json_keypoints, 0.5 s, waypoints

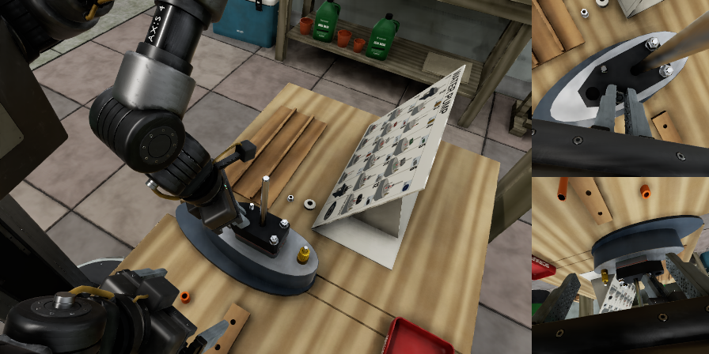R 468 -9 992, 17 56 -81, -96 29 0, 110. L 473 173 947, 33 28 -90, 63 -77 0, 12. Base. Camera 602 -128 1468, -18 61 -77, 94 34 5
{"right": {"points": [447.7, -76.6, 1089.3, 530.4, -28.0, 992.3, 406.2, 10.1, 992.4]}, "left": {"points": [432.7, 139.4, 1055.4, 483.0, 160.5, 947.4, 462.6, 185.3, 947.5]}, "base": [0.0, 0.0, 0.000]}

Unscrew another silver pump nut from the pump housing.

{"right": {"points": [448.1, -76.5, 1089.0, 530.8, -27.9, 992.0, 406.6, 10.1, 992.2]}, "left": {"points": [449.7, 125.6, 1055.2, 482.6, 167.7, 947.3, 464.9, 176.9, 947.3]}}
